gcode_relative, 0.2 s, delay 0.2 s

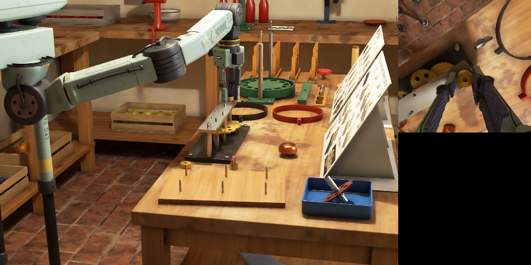R 492 555 116, 0 0 -100, 22 98 0, 27. Base. Camera 1512 -1152 603, -53 80 -29, 84 55 -1

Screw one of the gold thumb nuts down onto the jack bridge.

G91 G1 X0.0 Y0.0 Z0.0 A0.0 B0.0 C-23.6 S0.0
